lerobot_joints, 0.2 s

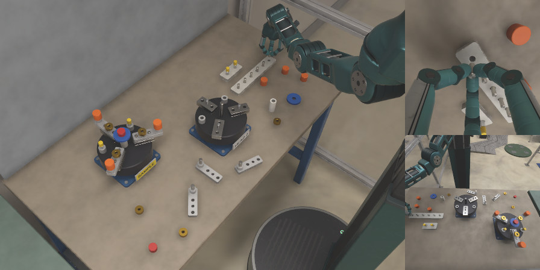R joints 46 52 39 -22 -56 -144, 486 -462 65, 0 0 -100, -27 96 0, 3, tips 0 -11 152, 9 5 152, -8 5 152. Torso joints 698. Camera 120 824 1221, 28 -53 -80, -88 -48 1
{"j1.pos": 45.5, "j2.pos": 51.6, "j3.pos": 38.9, "j4.pos": -22.0, "j5.pos": -56.2, "j6.pos": -144.2, "grip.pos": 2, "thumb_x.pos": 0.0, "thumb_y.pos": -11.2, "thumb_z.pos": 151.8, "index_x.pos": 8.6, "index_y.pos": 4.9, "index_z.pos": 152.2, "middle_x.pos": -7.8, "middle_y.pos": 4.5, "middle_z.pos": 151.8, "t1.pos": 697.9}

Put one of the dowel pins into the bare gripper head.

{"j1.pos": 45.3, "j2.pos": 50.6, "j3.pos": 42.8, "j4.pos": -21.5, "j5.pos": -58.8, "j6.pos": -145.2, "grip.pos": 10, "thumb_x.pos": 0.0, "thumb_y.pos": 8.7, "thumb_z.pos": 139.9, "index_x.pos": -17.5, "index_y.pos": -10.5, "index_z.pos": 132.1, "middle_x.pos": 16.7, "middle_y.pos": -9.2, "middle_z.pos": 133.2, "t1.pos": 697.9}
